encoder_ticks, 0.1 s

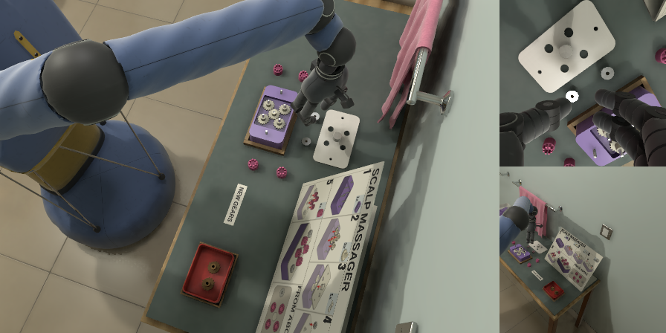R joints 122 -15 -122 69 -62 46 -65, 774 301 113, -6 0 -100, -48 -87 3, 27, tips 0 -25 177, 15 24 178, -15 24 178. Torso joints 481. Camera 942 -239 1114, -23 30 -93, 87 48 -5
3436,1877,659,2837,1345,2573,1312,27,0,-25,177,15,24,178,-15,24,178,481

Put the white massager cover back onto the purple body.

3430,1860,623,2802,1370,2565,1224,27,0,-26,177,15,24,178,-15,24,178,481
